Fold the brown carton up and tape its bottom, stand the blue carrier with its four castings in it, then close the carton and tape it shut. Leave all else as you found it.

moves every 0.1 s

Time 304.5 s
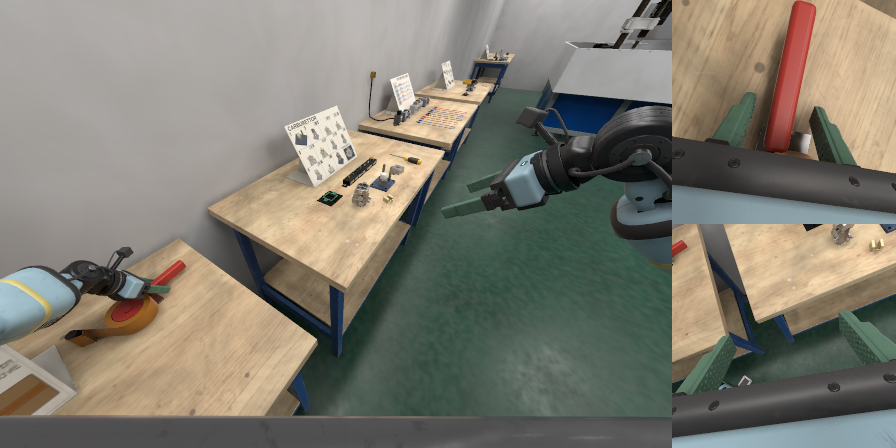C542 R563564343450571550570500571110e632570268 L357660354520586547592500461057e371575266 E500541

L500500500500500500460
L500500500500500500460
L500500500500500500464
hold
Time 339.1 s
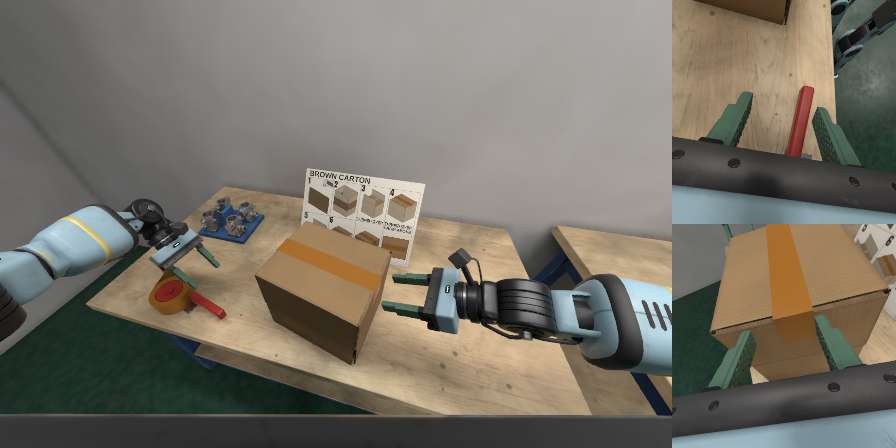C542 R531605319421545542547500588064e639559260 L412630344557579476458503409064e381567284 E500541

L544471512496499489500
L545474513495499489500
L546476513495500489500
L547477513494501489500e527499521
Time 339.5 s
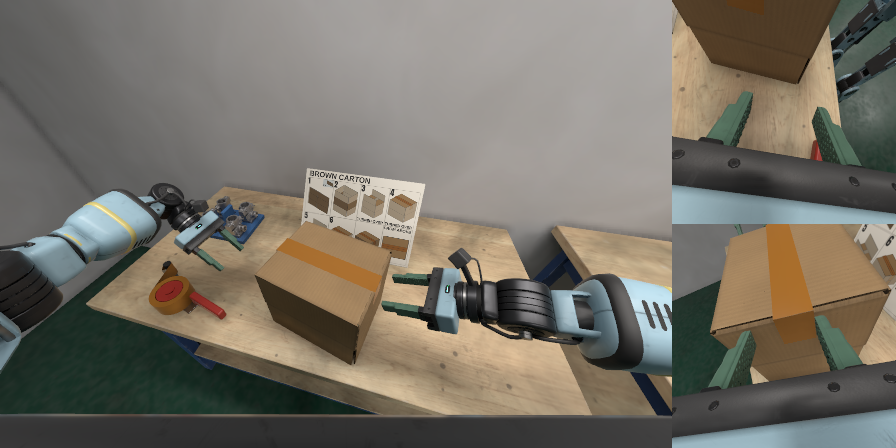C542 R531605319421545542547500588064e639559260 L432618350569567471459503409064e389567291 E500541

L547479512493502489500e534499522
L547480512493503489500
L543480511494503490500
L539483509494503492500
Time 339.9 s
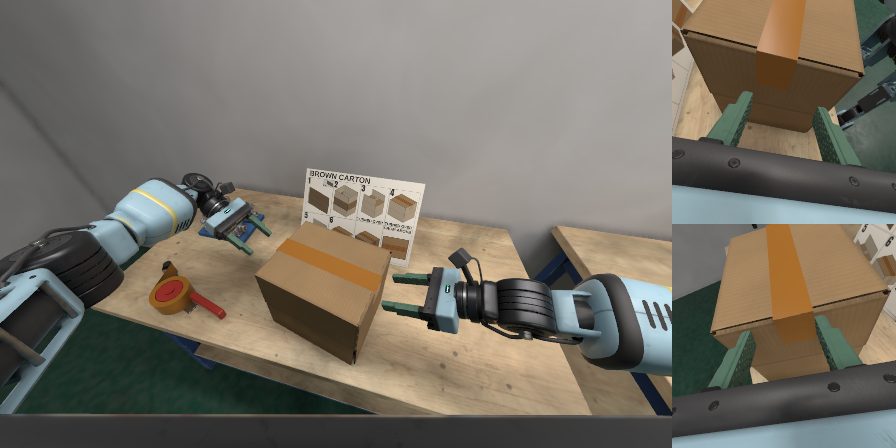C542 R531605319421545542547500588064e639559260 L452609355577551462455501411064e406567301 E500541

L528487507495503494500
L514494503
hold
hold
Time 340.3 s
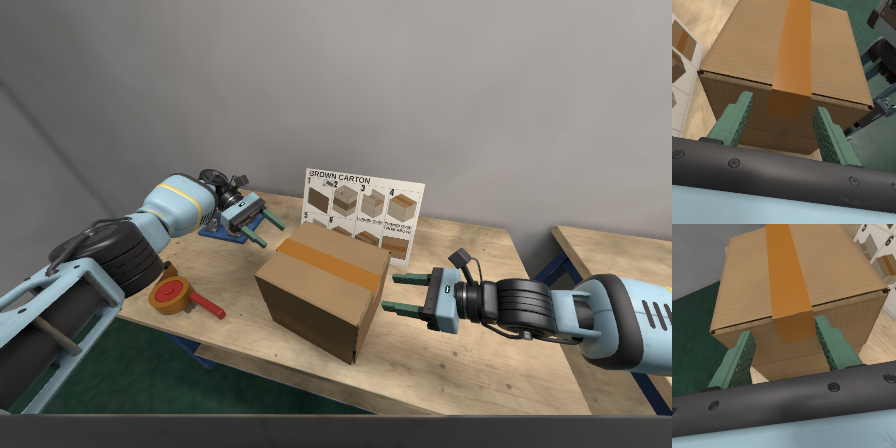C542 R531605319421545542547500588064e639559260 L459605357579546458453500412064e417566304 E500541

hold
hold
hold
L501500499
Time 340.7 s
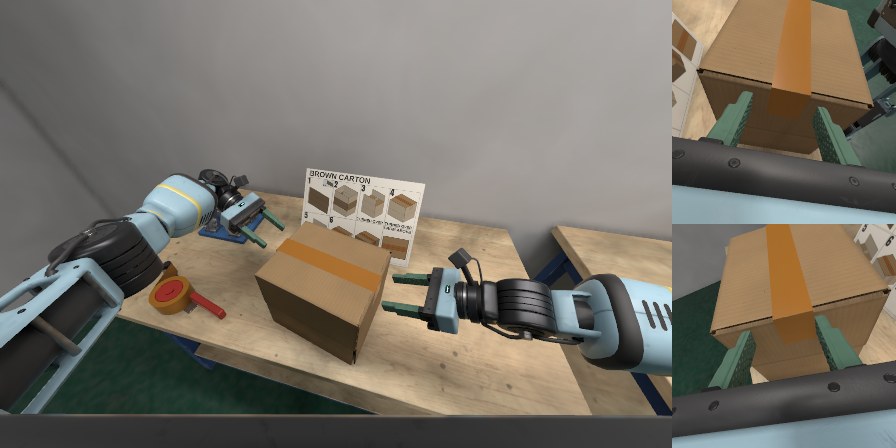C542 R531605319421545542547500588064e639559260 L459606357579546458453500412064e417566304 E500541

hold
hold
hold
R501501500 L500502500
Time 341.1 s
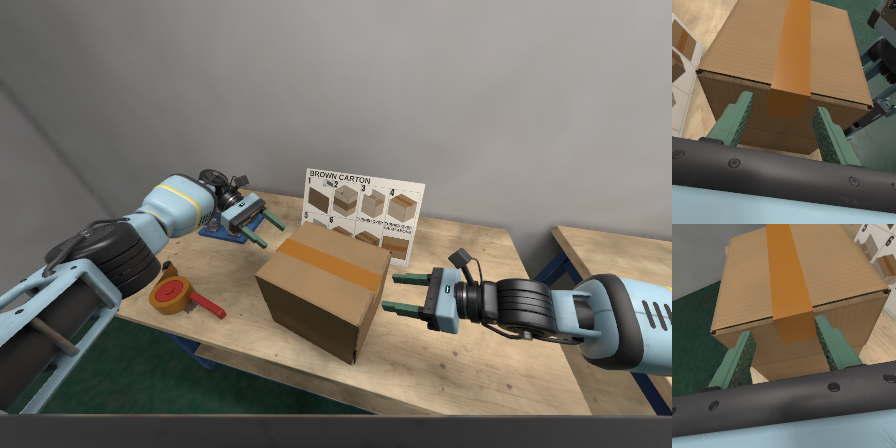C542 R531605319421545542547500588064e639559260 L459606357579546458453500412064e416566304 E500541

R501508500499500500500e501516497 L500510500499500500500e494510501
R500517500e502535494 L500521499498500500500e483525501
R500526499499500500500e502547494 L499529499e475537501
R500525500500500500500e502547493 L499526501500500499500e477537501
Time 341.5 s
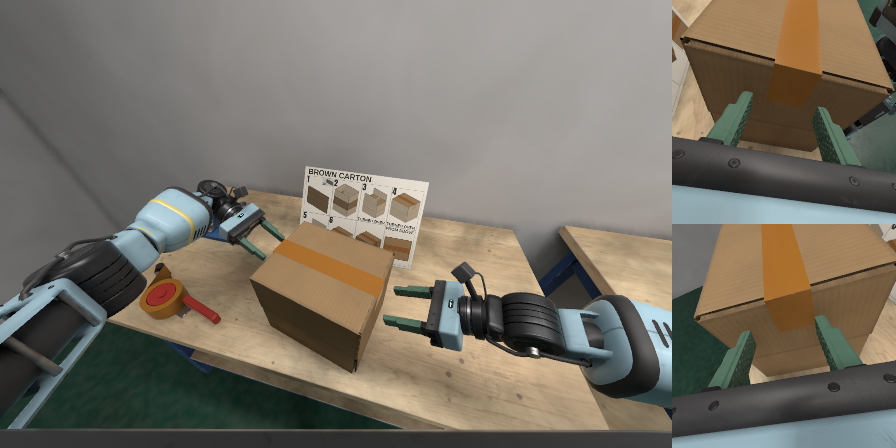C542 R531608311421546541547503588064e640566251 L459610349578545457453498412064e411570297 E500541

R500522500e501542494 L500521501e481534501
R500518501e501538495 L500517501e483532500
R501516501e500535496 L499514501e485531500
R500517501502500500500e500536495 L500516501501500500500e488532500
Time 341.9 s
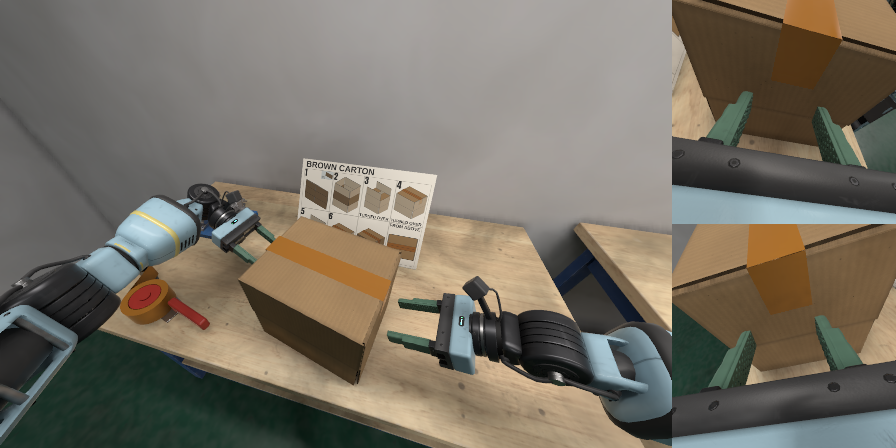C542 R531606303421546541547502588064e640572241 L459607341578545457453498412064e404573289 E500541

R500516501e498538494 L500514501e490531500
R500511502502501500500e498538494 L500509501501499499500e491529500
R500503501e496528494 L500501501e495518499
R500499501e497514495 L500497500501500500500e499506500
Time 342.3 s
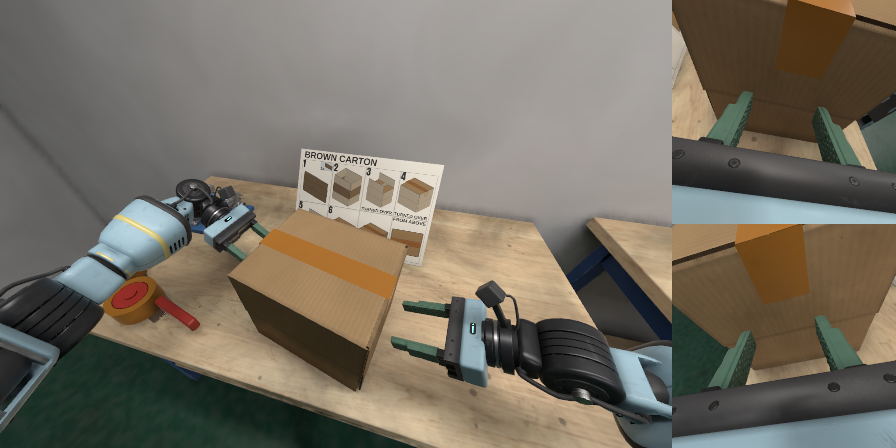C542 R531600299421545542547500588064e639578234 L459600337579545458453500411064e400576285 E500541

Re498504498
hold
hold
R496501505500497500500 L507502494500498500500
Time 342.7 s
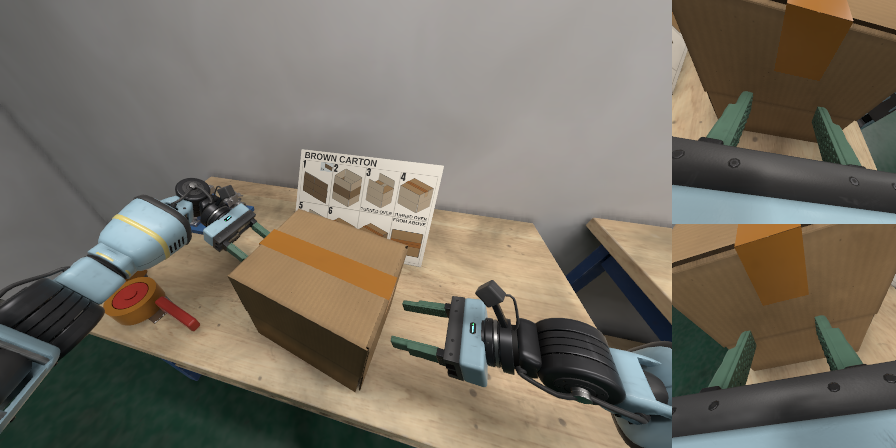C542 R531601300421545542547500588064e639579234 L460601337579546459454500411064e400576285 E500541

R494502509500495500500 L513502488500496499500
R493502508 L512502489499497499500
R493501505500499500500 L509501494
R495501503 L507500497
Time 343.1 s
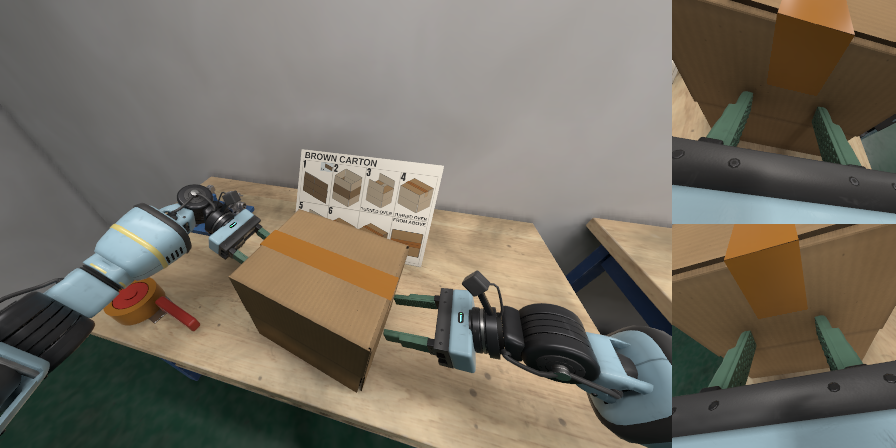C542 R528601303419545539543500590064e636582238 L465601333580545461457500410064e397579282 E500541

R496500502 L505500498
R496500502 L504500498500500500500
R496500502501499501500 L505501497500500499500
R496500501502499504500 L506501497498500495500
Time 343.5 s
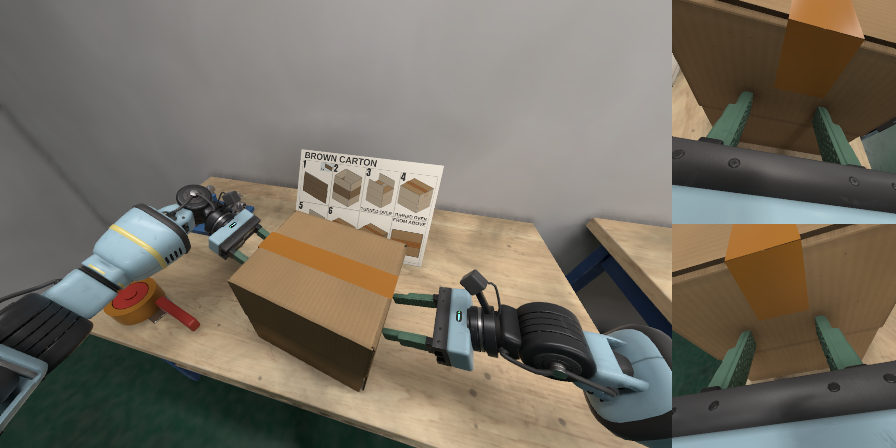C542 R528601303419544539543500590064e636583239 L464601333581544462458500409064e396579281 E500541

R495499501504500509500 L507501497496501491500
R494499501506500513500 L507501497494501488500
R494499501507499515500 L508501496493500485500
R494499502506499514500 L508501496494500486500
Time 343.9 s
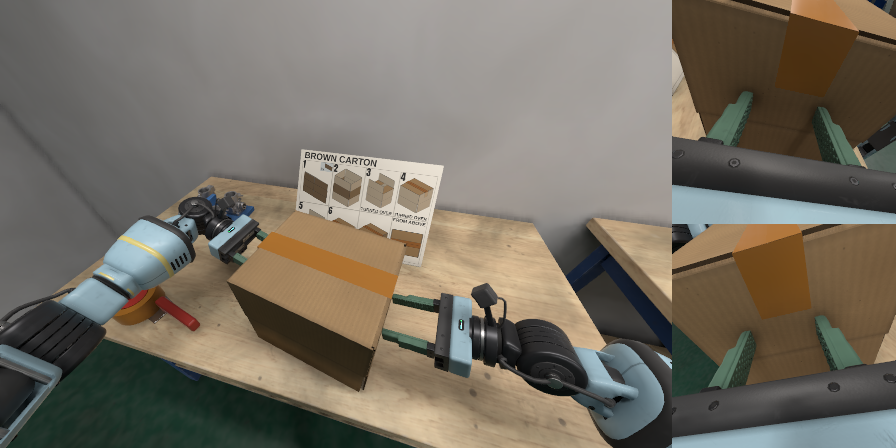C542 R527601303413526541543500590064e637583235 L465601333588525459458500409064e399583281 E500541

R495500503505500511500e496508498 L508502496495501489500
R495500503504500509500e491520492 L509502496496501491500
R496500504503501508500e490521491 L509502496496501493500
hold
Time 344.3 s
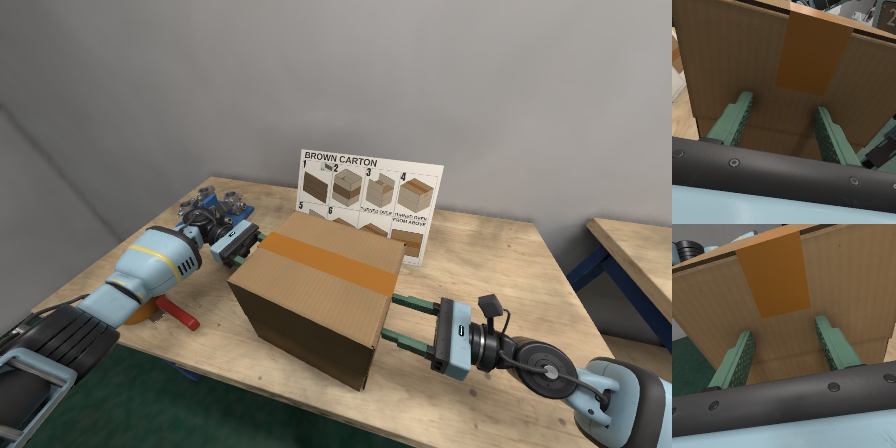C542 R526601303410512542543500590064e635587231 L465601333590512458458500409064e403587281 E500541

hold
L508502496500501500500
hold
R497499503499500501500 L509500496499501501500
R496495503497500502500 L509495496497501502500
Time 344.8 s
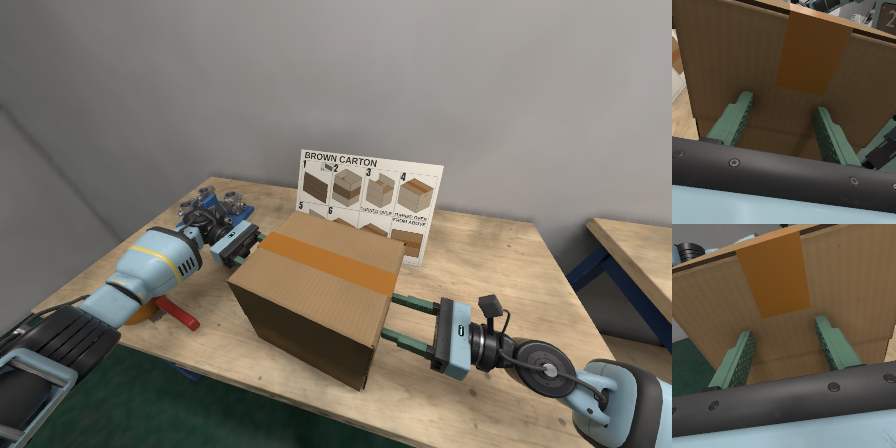C542 R526601303410512542542501591064e635588230 L465601333590512458458500409064e403587281 E500541

R496490503493500503500 L509490495493501503500
R496484503490500505500 L509484495489501504500
R496482503487500507500 L510482496486501505500
R496482502485501509500 L510482496484502507500
